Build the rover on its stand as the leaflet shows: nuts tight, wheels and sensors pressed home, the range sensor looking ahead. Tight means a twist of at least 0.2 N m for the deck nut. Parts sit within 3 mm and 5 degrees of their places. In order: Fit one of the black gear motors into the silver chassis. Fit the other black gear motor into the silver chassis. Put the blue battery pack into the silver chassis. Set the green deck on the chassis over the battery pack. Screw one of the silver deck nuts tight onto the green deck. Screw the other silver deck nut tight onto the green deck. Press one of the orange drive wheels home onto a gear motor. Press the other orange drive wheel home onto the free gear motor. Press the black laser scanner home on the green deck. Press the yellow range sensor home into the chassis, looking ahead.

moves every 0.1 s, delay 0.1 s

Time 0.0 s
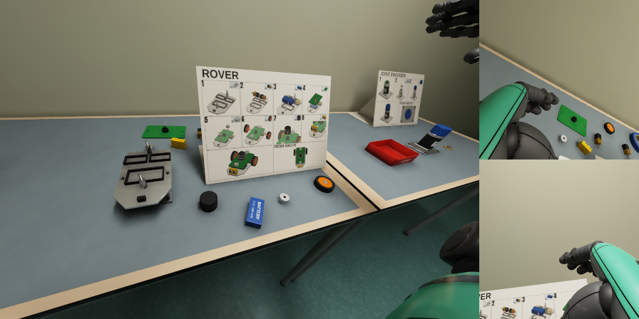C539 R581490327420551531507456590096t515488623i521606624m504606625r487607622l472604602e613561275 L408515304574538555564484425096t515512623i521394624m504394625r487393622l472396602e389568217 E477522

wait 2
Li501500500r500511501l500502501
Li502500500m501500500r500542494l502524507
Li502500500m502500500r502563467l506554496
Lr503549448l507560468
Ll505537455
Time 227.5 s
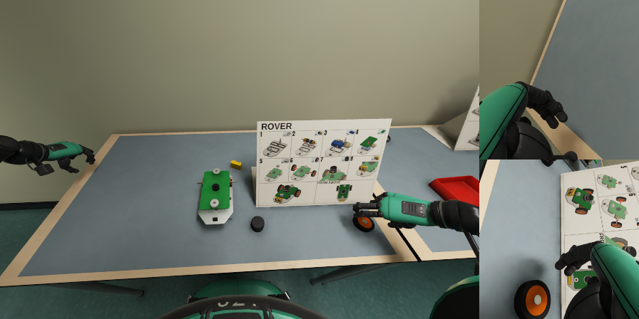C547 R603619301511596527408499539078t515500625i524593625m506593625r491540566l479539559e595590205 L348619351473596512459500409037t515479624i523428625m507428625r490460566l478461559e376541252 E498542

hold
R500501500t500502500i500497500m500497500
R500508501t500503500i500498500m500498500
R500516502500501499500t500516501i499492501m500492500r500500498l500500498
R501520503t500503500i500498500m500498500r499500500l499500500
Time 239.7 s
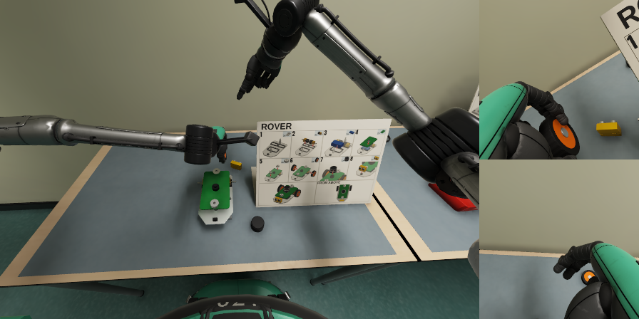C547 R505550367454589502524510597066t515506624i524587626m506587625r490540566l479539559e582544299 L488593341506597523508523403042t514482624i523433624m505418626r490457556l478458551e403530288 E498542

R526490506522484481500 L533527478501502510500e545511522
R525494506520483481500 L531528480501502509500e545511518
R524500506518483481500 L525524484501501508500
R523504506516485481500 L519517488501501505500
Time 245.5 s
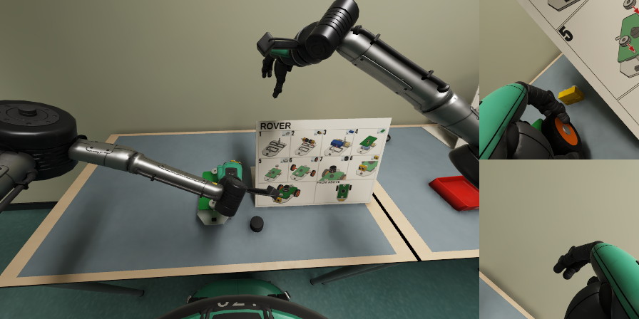C548 R524549373493593535477464591066t515506624i524587626m506587625r490540566l479539559e599543289 L495618331492596525501525403042t518481624i526432624m507416625r490457556l478458551e421541296 E498542

L496499500
L501499500
L505499500
L508499500
L508499500t503465488i498508498
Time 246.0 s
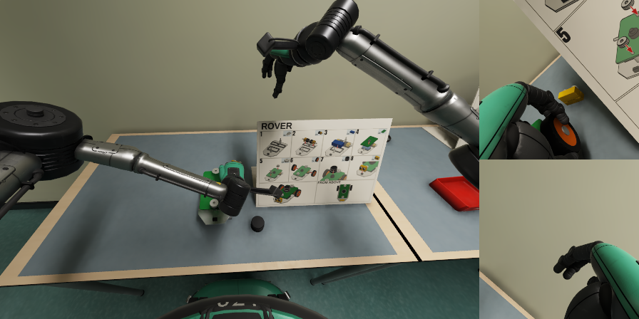C548 R524549373493593535477464591066t515506624i524587626m506587625r490540566l479539559e599543289 L497618332491596525502526403041t517481624i524433624m506416625r490457556l478458551e424541297 E498542

hold
Lt505464488i499504499m500526493
hold
Lt504472492i499502499m501520495
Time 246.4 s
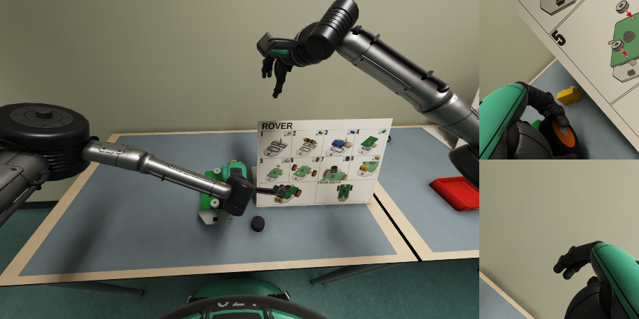C547 R524549373493593535477464591066t515506624i524587626m506587625r490540566l479539559e600543289 L498619332491596525502525403040t514481624i523436623m504416626r490457556l478458551e425542298 E498542

L501498500t502490499i500501500m501507499
L499498500500500500500t500501500i500499500m501500500
L498498500t500501500i500499500m500499500
L499498500500500499500t500501500i500498500m500498500
Lt500501500i500497501m500498500
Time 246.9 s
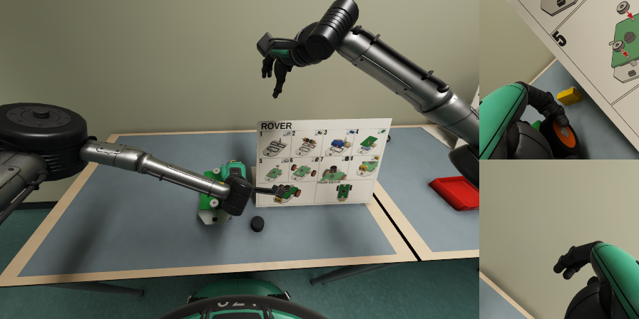C548 R524549373493593535477464591066t515506624i524587626m506587625r490540566l479539559e599543289 L497618332491596525502525403044t514483624i524435623m505414626r490457556l478458551e424542297 E498542

L499499500500500501500t501506500i500491501m500495500r500501501l500501501
L499500500500500500500t501512499i500479501m501490499r500501502
L500499499t501515499i500470500m501486499r500502506l501502505
L501492497t500511500i499470499r500501504l501501504
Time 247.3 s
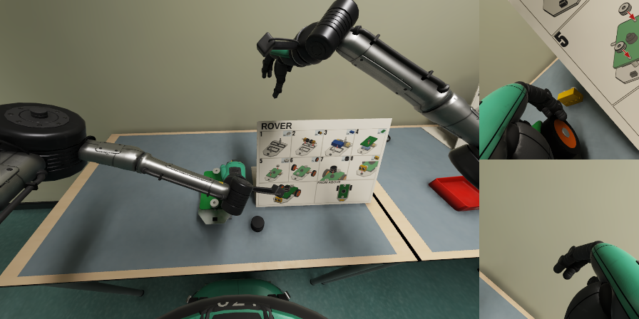C547 R524549373493593535477464591066t515506624i524587626m506587625r490540566l479539559e599543289 L497618332491596525502525403064t515492624i524420625m505406625r490458557l478459552e424542297 E498542

L502482495i499484499m501496500e499489501
L499472494500501499500t500501500i500501500m501502500r500502503l500500502e492483499
L492466496501503497500i501508501m500504500r500502503e478478494
L474465503502508493500m500504500r500501503l500500502
